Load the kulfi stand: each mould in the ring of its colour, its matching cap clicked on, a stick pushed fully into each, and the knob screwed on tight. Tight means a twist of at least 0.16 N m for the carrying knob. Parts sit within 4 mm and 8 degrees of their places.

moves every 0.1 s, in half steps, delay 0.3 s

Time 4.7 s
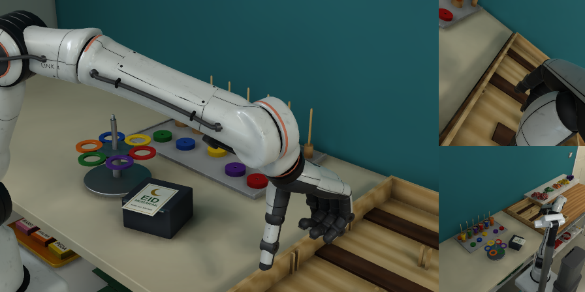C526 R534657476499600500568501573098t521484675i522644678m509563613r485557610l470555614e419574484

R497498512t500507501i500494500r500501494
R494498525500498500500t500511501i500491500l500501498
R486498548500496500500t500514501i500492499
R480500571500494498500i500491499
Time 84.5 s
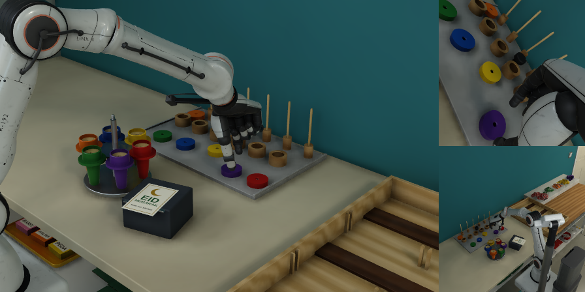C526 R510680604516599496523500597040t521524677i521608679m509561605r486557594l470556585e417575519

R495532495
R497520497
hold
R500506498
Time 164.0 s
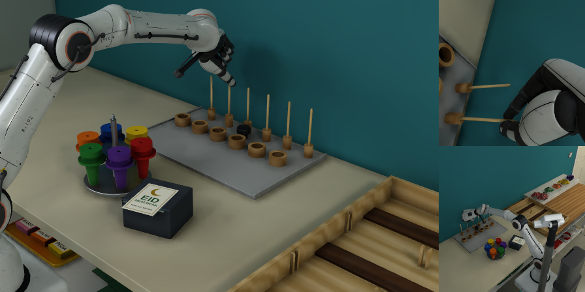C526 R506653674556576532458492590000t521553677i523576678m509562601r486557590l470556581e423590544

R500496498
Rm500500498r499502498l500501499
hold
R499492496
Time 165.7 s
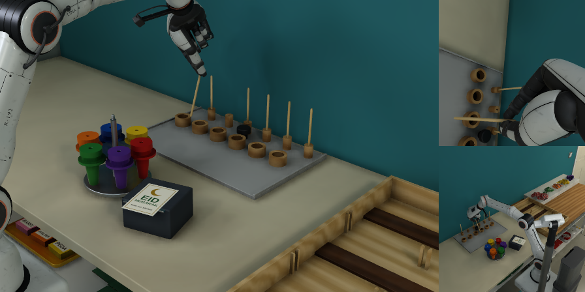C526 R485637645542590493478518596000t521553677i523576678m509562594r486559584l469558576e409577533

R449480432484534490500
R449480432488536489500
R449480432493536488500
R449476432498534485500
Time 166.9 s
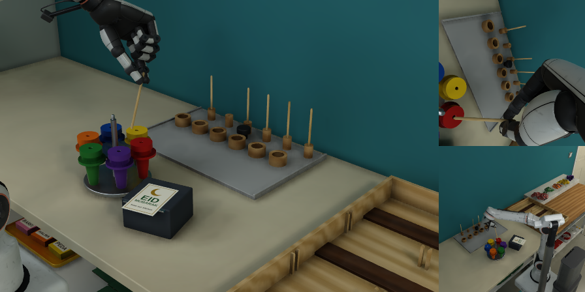C526 R454625598540580455553520582000t521553677i523576678m509562594r486559584l469558576e384566497

R465500450509524480500
R473520458508520485500
R485532471504516491500
R493532486
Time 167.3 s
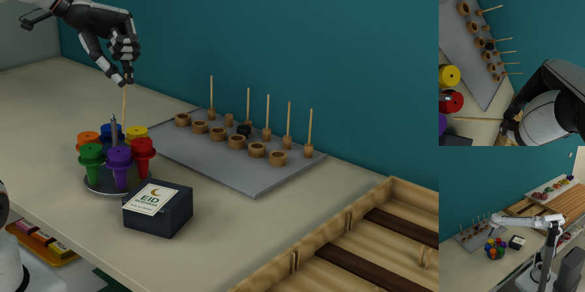C526 R446622585544578455571501571000t521553677i523576679m509562594r486559584l469558576e382567485

R499524498
hold
hold
R500500498
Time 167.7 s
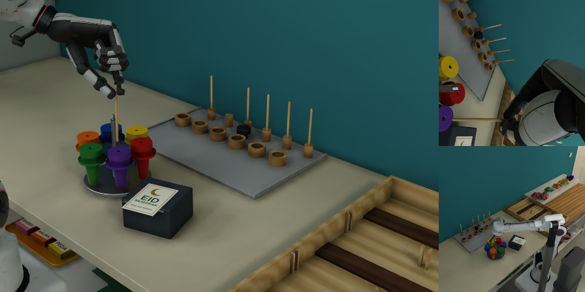C526 R442627579545577455577491563000t522554676i524577679m509562594r486559584l469558576e383568481

hold
R500504498500500498500
R498510500501500496500
R498516501501500494500
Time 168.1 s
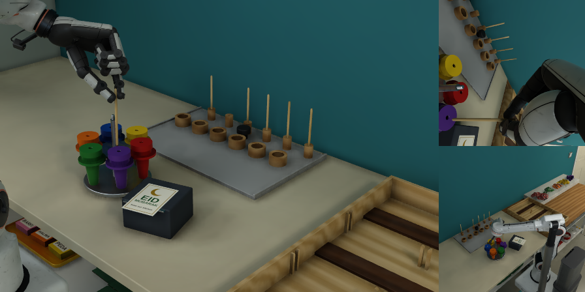C526 R442628579545577454578492563000t522554676i524577679m509562594r486559584l469558576e383567482

R498520500
R499520498500500498500
R500516498t500505499i500494498
R500508500
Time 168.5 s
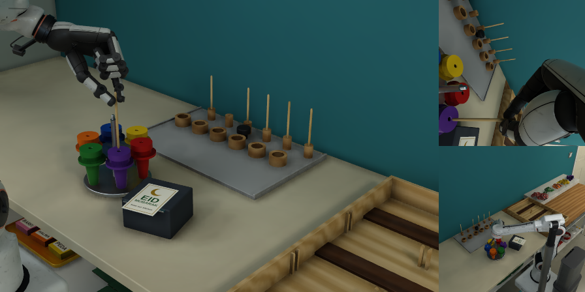C526 R441631579547575454577489562000t522554676i524577679m509562594r486559584l469558576e383567482

R500504498
hold
hold
hold
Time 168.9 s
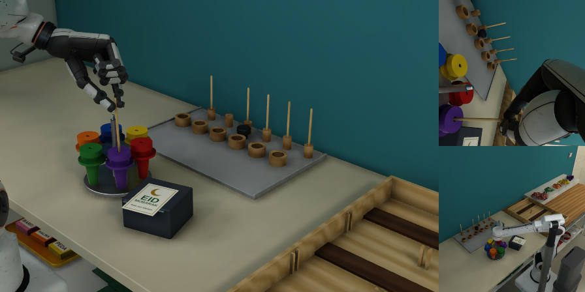C526 R441634579548575454577489562000t522554677i523577679m509562594r486559584l469558576e384567483

hold
hold
R502500500
hold
R502500499
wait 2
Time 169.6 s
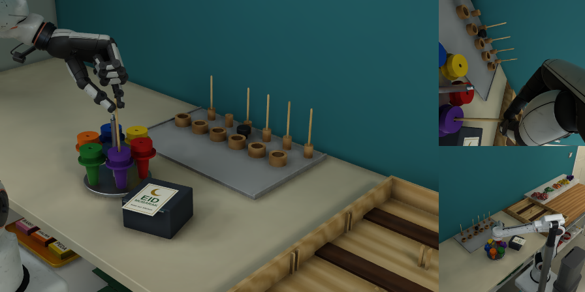C526 R441634579548575454577489562000t522554677i523577679m509562594r486559584l469558576e384567483

R500510500
R502522500
R500536498
R500546498
R500550498
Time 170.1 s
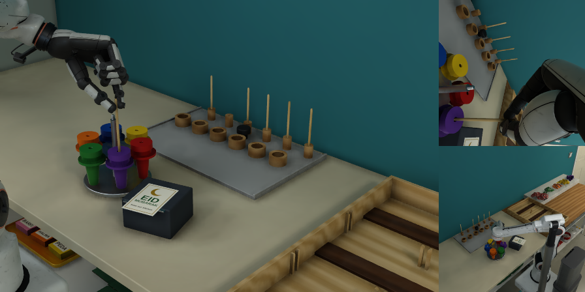C526 R441635579547575454577489562000t522554677i523577679m509562594r486559584l469558576e384567483

R502552499
R502546499
R502536499
R500524498
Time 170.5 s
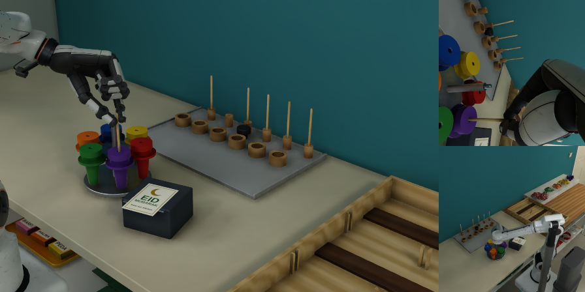C526 R441644579548575454577489562000t522554677i523577679m509562594r486559584l469558576e384567486

R499516498
R499508498
hold
hold
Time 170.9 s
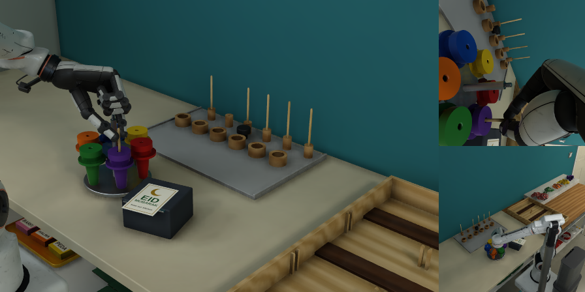C526 R442653579548575454577489562000t522554677i523577679m509562594r486559584l469558576e384566489

Rt501502499i501497499
Rt501500500i500500501
Rt500499500i500501500
Rt500498500i500502500
Rt500497500i500502499
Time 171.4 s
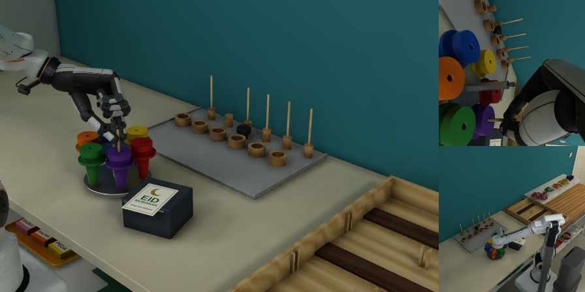C526 R441654579548575454577489562000t521553676i523577679m509562594r486559584l469558576e384566489

Rt500497500i499503500
Rt500494500i498509500m500500503r500499503l500499502
Rt500496500i499508500m500498505l501498505
Ri499506500m500497506l501498505
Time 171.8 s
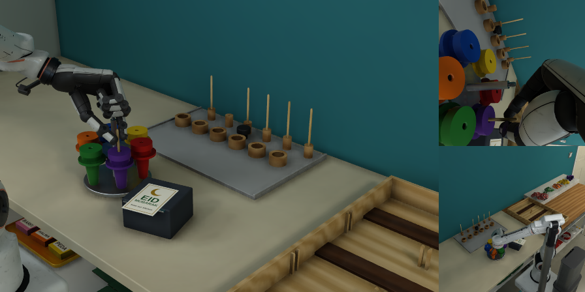C526 R441654579547575454577489562000t521551677i523579678m509562594r486559584l469558576e384566489

Ri500502500m500498505r500500503l501499506
Rm500500503r500500503l500500503
Rm500501503r500500503l500500503
Rr500500503
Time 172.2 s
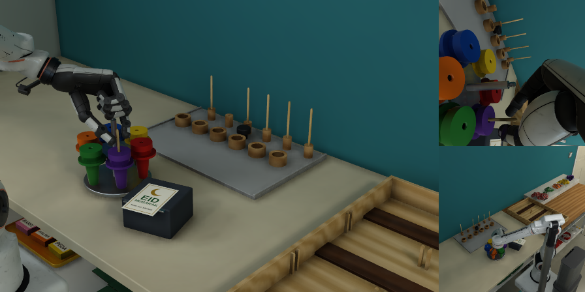C526 R441654579547575454577489562005t521547676i522586678m509560600r486558587l470556581e384566489

Rm499501503r500500503l501500501
hold
R502494499m500501502r500499502
R503482497m500501501
R502462499
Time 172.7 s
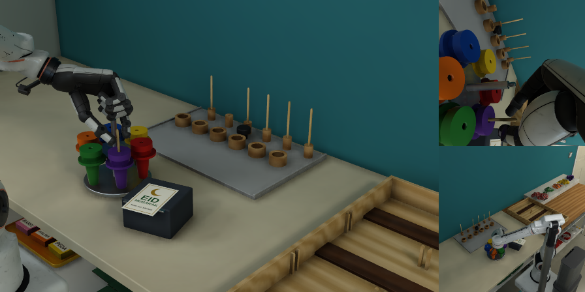C526 R441654579547575454577489562006t521546677i522586678m509561604r486558592l470556584e384566489

R500440502
R501420504500498502500
R503408505497496505500
R503428511489494512500
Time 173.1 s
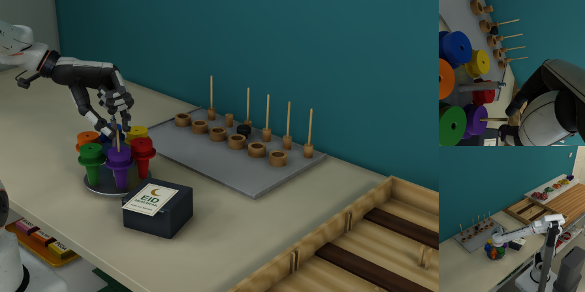C526 R442648579547575454577489562006t521546677i522586678m509562605r486557594l470556584e384567487

R500468523483488518500
R502504532480484524500
R503520536482480524500
R507526539483478525500
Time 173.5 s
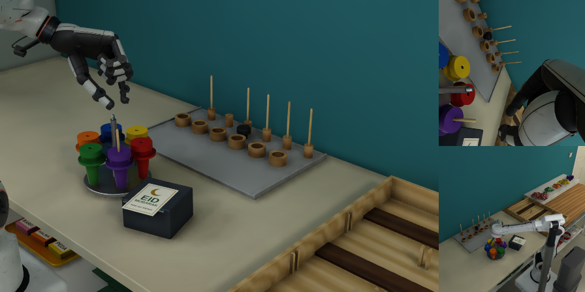C526 R442632582543576452574501567006t521546677i522586678m509562605r486557594l470556584e383567486

R510528542488476524500
R513528549490474524500
R514526551494472523500
R515524555496472524500
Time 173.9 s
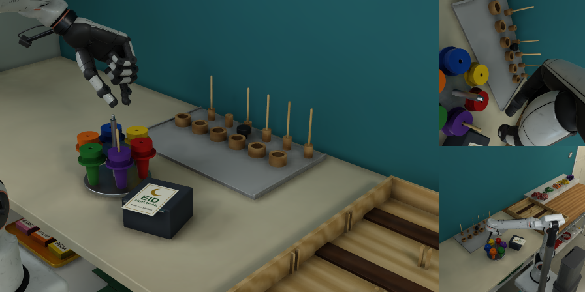C526 R442636590538576447562521575006t521546677i522586678m509562605r486557594l470556584e383566493

R516522558499472522500
R521520563501470521500
R526518570505468520500
R537518575510468517500
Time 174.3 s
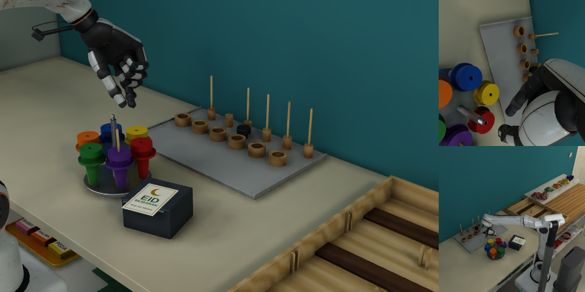C526 R445642603535579449540536584006t521546677i522586678m509562605r486557594l470556584e386566504

R551514575516468512500
R561510575518468509500
R565506576521468507500
R569504571523470506500
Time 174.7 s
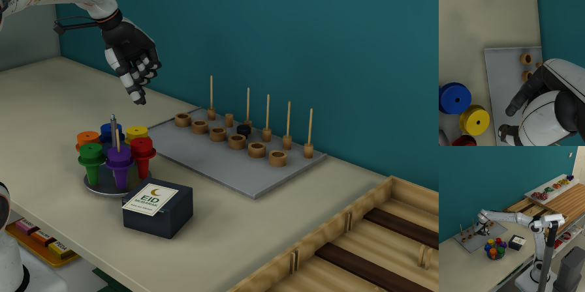C526 R453647622535585461511537592006t521546677i522586678m509562605r486557594l470556584e392569519

R575498564524472502500
R583492556525474498500
R592492554524480494500
R597490547523484489500
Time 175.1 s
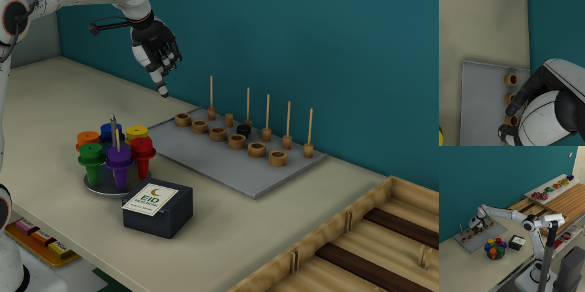C526 R468648639538591482488524596006t521546677i522586678m509562605r486557594l470556584e401573528

R600486538524488485500
R600484529525490484500
R598486529525490482500
R598488529525490482500
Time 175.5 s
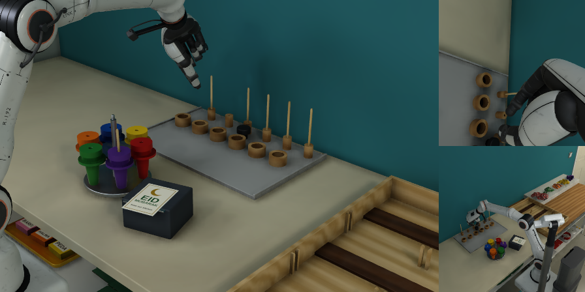C526 R486646650544590499477512596006t521546677i522586678m509562605r486557594l470556584e409578533

R600490527523490483500
R587506524520492485500
R562532518517494488500
R538544512
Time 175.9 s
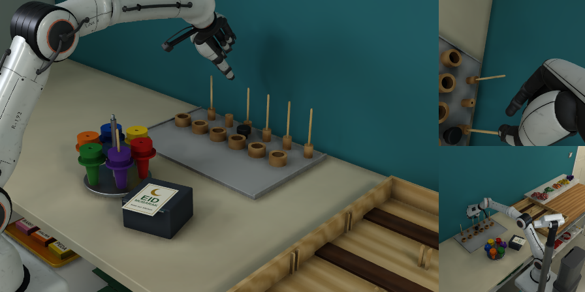C526 R507642658554583517470500595006t521546677i522586678m509562605r486557594l470556584e417583536

R516538504505498495500
R502524499
R499508496
hold
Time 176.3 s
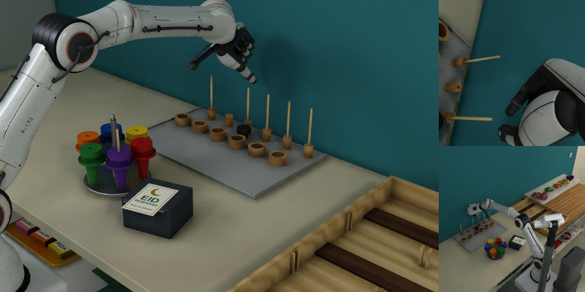C526 R520648662558577526466493594006t521546677i522586678m509562605r486557594l470556584e425589540

hold
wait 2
R497498497
hold
hold
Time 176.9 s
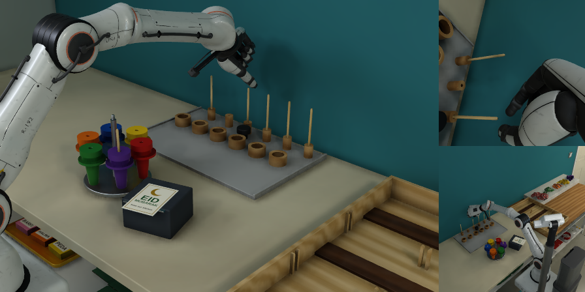C526 R520650662559576527466493594006t521546677i522586678m509562605r486557594l470556584e426589540

hold
R499504498
R499512498
R497526495
R497534495
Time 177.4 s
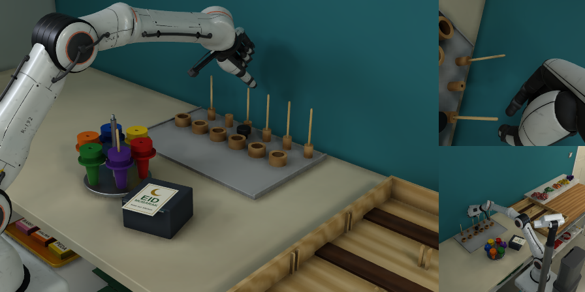C526 R520651662559576527466493594006t521546677i522586678m509562605r486557594l470556584e425589540

R499530498
R500520500
R498508500501500502500
hold
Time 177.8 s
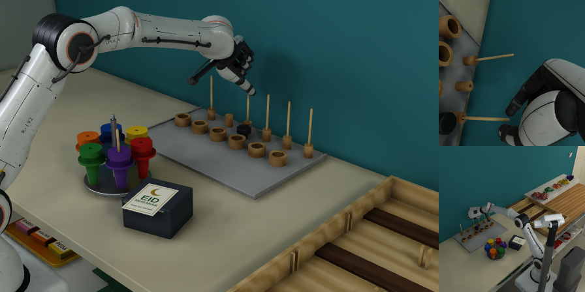C526 R519658662559576527466493594006t521546677i522586678m509562605r486557594l470556584e426589540

R501498496500500500500
R500498498
hold
Rt500503500i500496500
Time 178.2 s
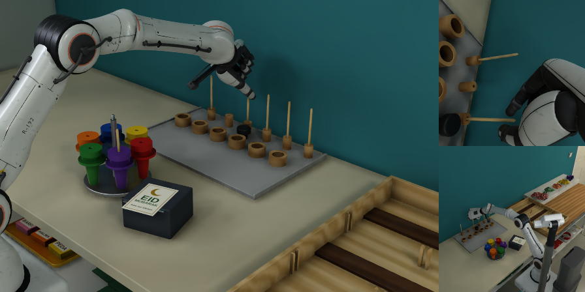C526 R519659662558577528466492594006t521546677i522586678m509562605r486557594l470556584e426590540

Rt500505500i500494500
Ri500494500
Rt500504500i501493500
Rt500504500i501494500
Rt500504500i501493499
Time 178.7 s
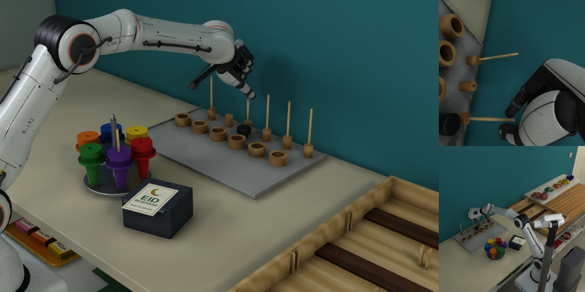C526 R519659662558577528466492594001t521550677i522582679m509562605r486557594l470556584e426590540

R499496498t500500499i500497499
R499488498t501504499i501495498m500500498r500500499l500500499
R500476498t501505498i501494498m500499495r500500496l501500496
R500458498i501495499
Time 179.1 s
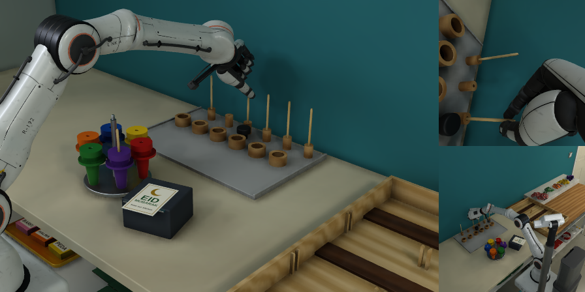C526 R519659662558577528466492594000t521552677i523576679m509562605r486557594l470556584e426590540

R499446496i500496499m500500495r500500496l501501496
R499452496t500504499i500497499m500500496r500501496l500501497
R499468496m500501497
R499486498m500501498
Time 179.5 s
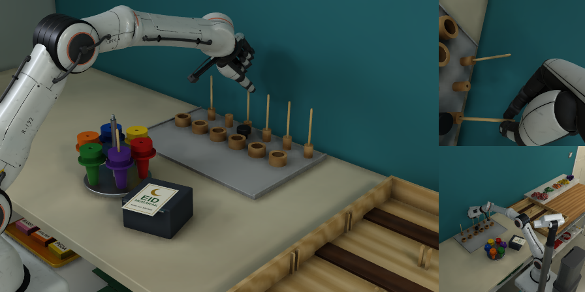C526 R519651662558577528466492594000t522553676i523576679m509561600r486557589l470556581e425589539

R500494498r499501499
hold
hold
R497488495
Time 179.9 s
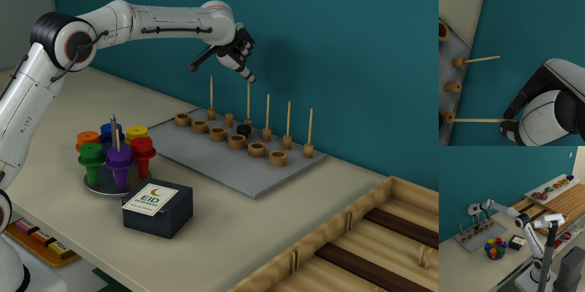C526 R519647662558577528466492594000t521553676i523576679m509562597r486558586l470557578e425588539

R492476492498502501500
R475470477490502506500
R455470464483502510500
R438464451476502513500
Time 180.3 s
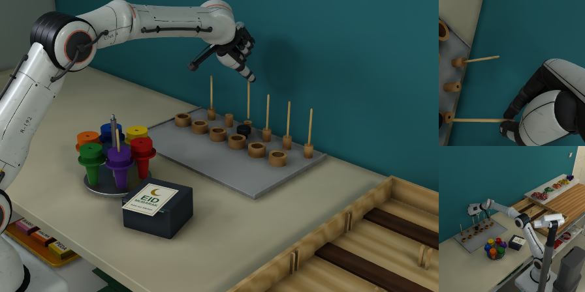C526 R519646661558577527466492594000t521553676i523576679m509563597r486558586l469557578e425588539

R427462445471504515500
R422464441471506515500
R424466442469508515500
R420468441470510513500t501504499i501495499m500500499r500501499l501500499
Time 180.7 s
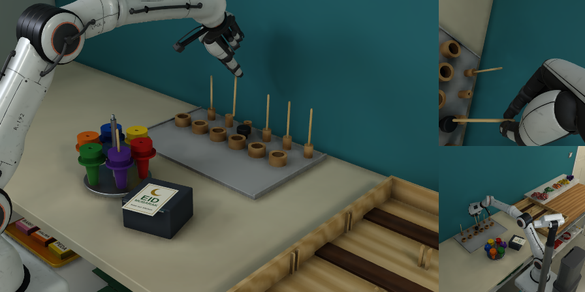C526 R508640653552584516467503594000t521553676i523576679m509563597r486558586l469557578e420583536

R418468440473514510500t501505499
R415466437476520504500i501494498m500500498r500501498l500501498
R415464437480524499500
R415464435481528495500
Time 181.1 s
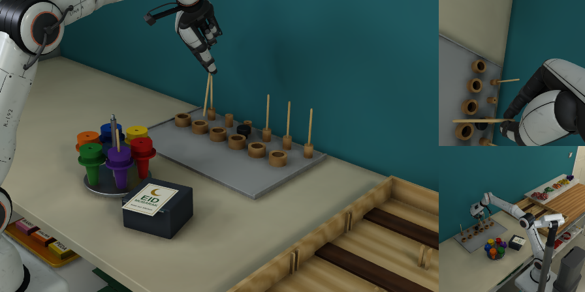C526 R491633639545589495472519594000t521553676i523576679m509563596r486558586l470557578e412578531

R418466434482530491500
R417466436486532488500
R416466440491534487500
R418466440495534486500
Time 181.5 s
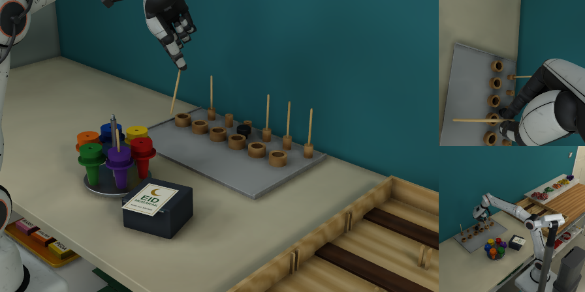C526 R471625623545585473494533594000t521553677i523575678m509563595r486559584l469558576e397570519

R422470439500534485500
R427474438506532483500
R434476442511530482500
R439474446513528483500
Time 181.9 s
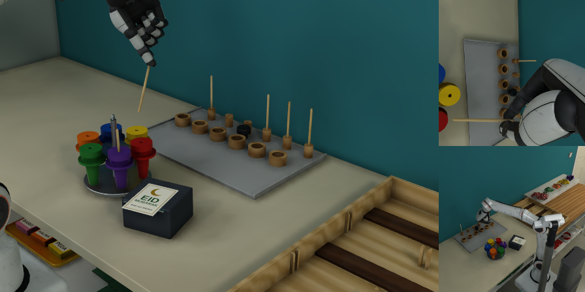C526 R454618609545580460521533592000t521553677i523575678m509563595r486559584l469558576e387567506

R440476450515528483500
R443478457517528484500
R444482461517526484500
R446492460515526483500
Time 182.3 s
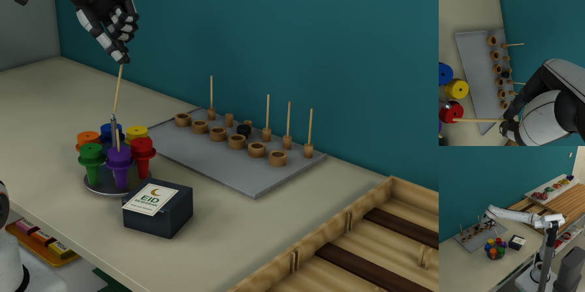C526 R441612597548578460544518588000t521553677i523575678m509563595r486559584l469558576e383566490

R449508458514524485500
R457534465511520488500
R468556473509518490500
R481568485503512495500
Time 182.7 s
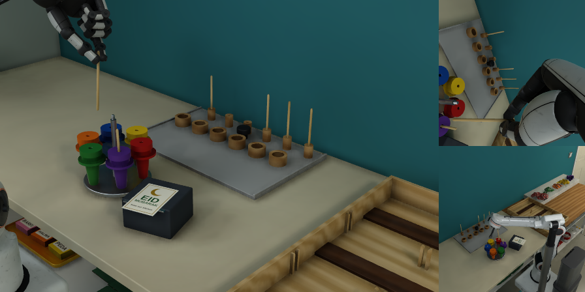C526 R431610589550578462560501580000t521553677i523575678m509563595r486559584l469558576e384567482

R493568494499506498500
R499552496
R501530496
R501512496
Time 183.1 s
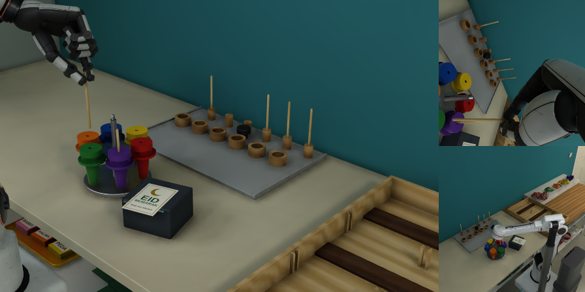C526 R425622584552577462567491573000t521553677i523575678m509563595r486559584l469558576e387568479

Rt501504499i500497499
R500500498m500500501r500500501l501499501
Rt502505498
hold
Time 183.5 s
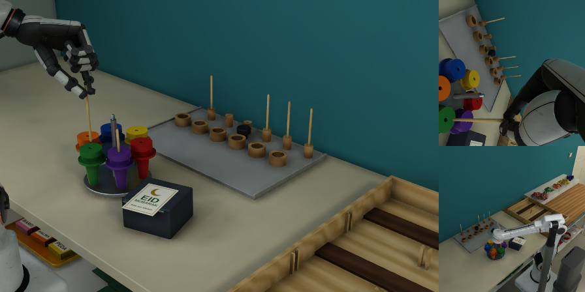C526 R424628584551576461568492573000t521553677i523576678m509563595r486559584l469558576e387568480

hold
R502500499
hold
Rt500504500m500500501r500500501
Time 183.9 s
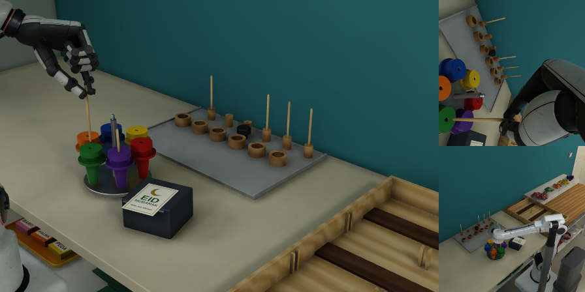C526 R424628584551576461568492573000t522553676i523576679m509563596r486559585l469557577e387568480

R502498499
hold
hold
R499506498500500502500
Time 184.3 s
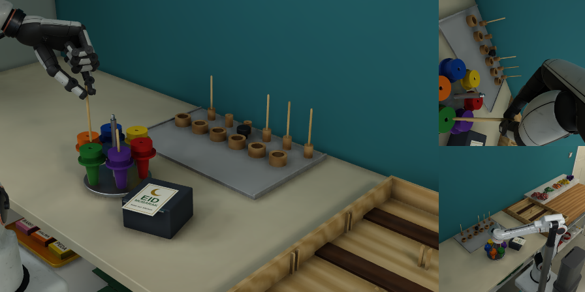C526 R425628584551576461568492573000t522553676i523576679m509563596r486559586l469557577e387568480

R499514496
R501520496
R501522496
R499526498
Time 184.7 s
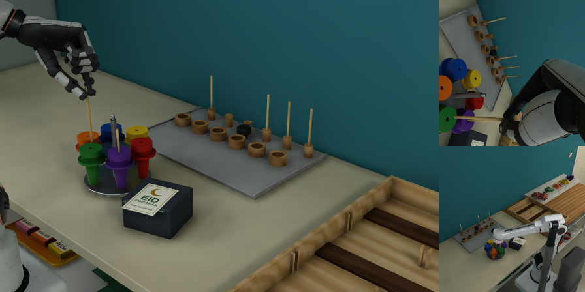C526 R424629584551577460568493573000t522553677i523576679m509563596r486559586l469557577e387568480

R499528498
R499538498t500502499i501496499
R499550496t499502499
R500556498
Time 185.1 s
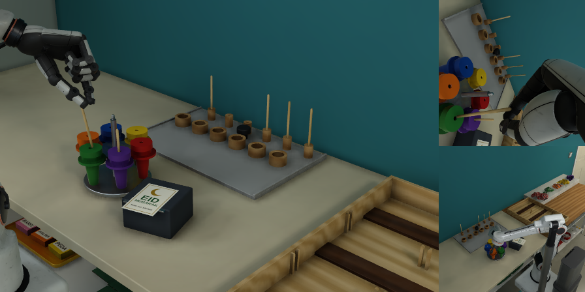C526 R424635583551577460568493573000t522556676i523574678m509563596r486559586l469557577e387568481

R502556500
R502548500t500503499i500496499r500500499
R502536499m500500499
R503524497m500500498r500501498l501501499
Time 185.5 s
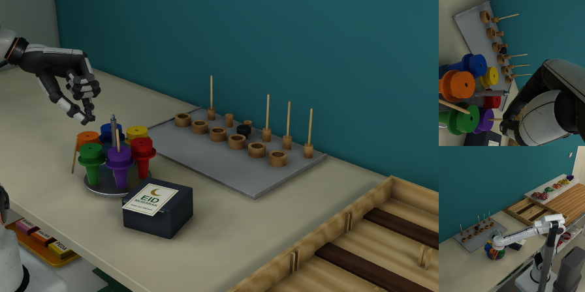C526 R424647583551576460568493573000t522555676i524573678m509563596r486559586l469557577e386567484

R501516496t500504499i501496499
R500508498
Rl500500499
hold
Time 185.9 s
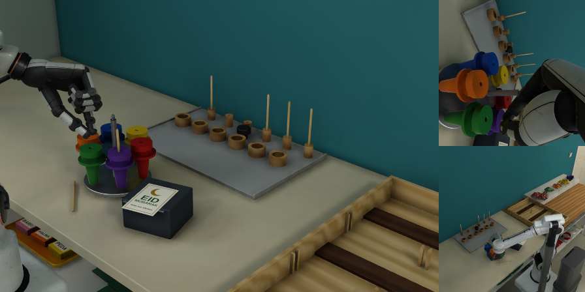C526 R424653583551576460568493573000t522555676i524573678m509563595r486559585l470557577e386567486

Ri500496499
hold
Rt500502499i500500499m500500502r500499502l501499502
Rt500496500i499508500m500499507r500498506l500500504
Rt499493500i498514500m500499510r499500506l500499505
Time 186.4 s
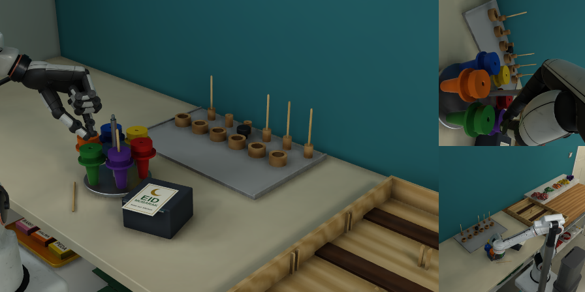C526 R424654583551577460568493573000t522555676i524572678m509563595r486559584l469558576e386567486

Ri498514500m500500508r499500505l500500505
Rt500495500i499509500m500500503r500500503l500500502
Rm500500501r500500503l500500502
Rr500499502l501499502
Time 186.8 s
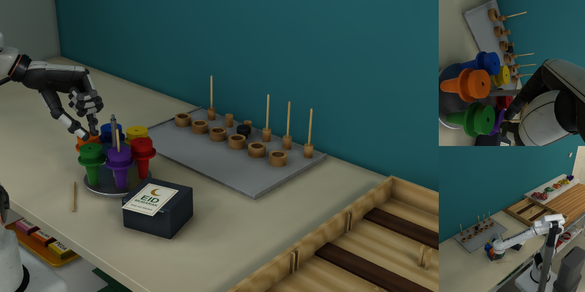C526 R424654583551577460568493573000t521550676i523580678m509561603r486558590l469557580e386567486

Rr500499502
hold
Rl501500501
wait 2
R500490498
R502478499
R502458500
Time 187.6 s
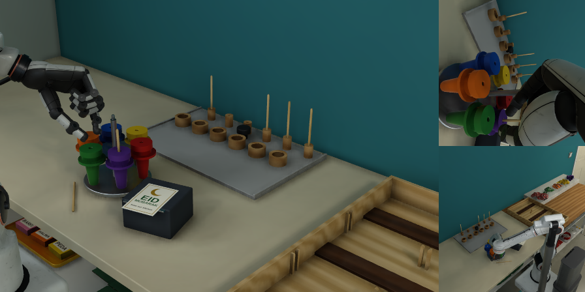C526 R424653583551577460568493573006t521547676i522586678m509562605r486557594l470556584e386567486

R502442500
R502424499
R503412497
R501408496
